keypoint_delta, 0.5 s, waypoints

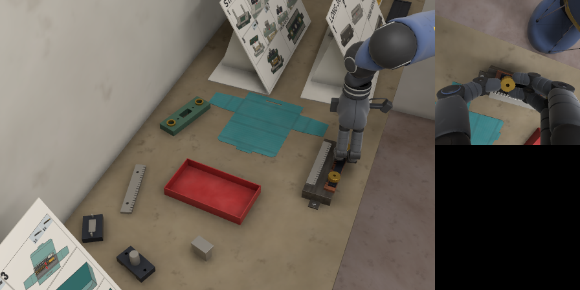R 295 941 958, -1 100 -1, -13 -1 -99, 15, tips 0 -22 159, 15 17 160, -15 13 160. Base. Camera 987, -1 69 72, 100 1 0

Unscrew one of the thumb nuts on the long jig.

R499500501496500484504500513t500511495i500488494m500494497 B500500500
